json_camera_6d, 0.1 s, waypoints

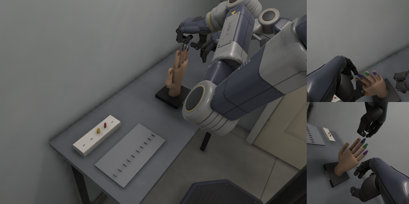R 220 -164 890, -36 65 67, -93 -27 -24, 30, tips 15 24 124, 24 69 125, 6 69 125, -10 40 66, -21 39 59. L 116 -193 782, -14 58 80, 81 54 -24, 7, tips 18 -32 106, 18 -63 108, 6 -43 74, -10 -40 66, -22 -39 59. Base. Camera 650, 9 -71 -69
{"right": {"position": [0.220, -0.164, 0.890], "rotation": [-0.025, 0.714, -0.700, -0.933, -0.268, -0.241], "gripper": 0.030, "thumb": [0.015, 0.024, 0.124], "index": [0.024, 0.069, 0.125], "middle": [0.006, 0.069, 0.125], "ring": [-0.010, 0.040, 0.066], "little": [-0.021, 0.039, 0.059]}, "left": {"position": [0.116, -0.193, 0.782], "rotation": [0.571, -0.612, 0.548, 0.808, 0.536, -0.243], "gripper": 0.007, "thumb": [0.018, -0.032, 0.106], "index": [0.018, -0.063, 0.108], "middle": [0.006, -0.043, 0.074], "ring": [-0.010, -0.040, 0.066], "little": [-0.022, -0.039, 0.059]}, "base": [0.000, 0.000, 0.000]}

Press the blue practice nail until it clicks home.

{"right": {"position": [0.220, -0.164, 0.890], "rotation": [-0.039, 0.715, -0.698, -0.934, -0.275, -0.228], "gripper": 0.030, "thumb": [0.015, 0.024, 0.124], "index": [0.024, 0.070, 0.125], "middle": [0.006, 0.070, 0.125], "ring": [-0.010, 0.040, 0.066], "little": [-0.021, 0.039, 0.060]}, "left": {"position": [0.116, -0.186, 0.789], "rotation": [0.577, -0.608, 0.546, 0.804, 0.540, -0.248], "gripper": 0.007, "thumb": [0.018, -0.032, 0.106], "index": [0.018, -0.063, 0.108], "middle": [0.006, -0.044, 0.074], "ring": [-0.010, -0.040, 0.066], "little": [-0.022, -0.039, 0.059]}, "base": [0.001, 0.000, 0.000]}
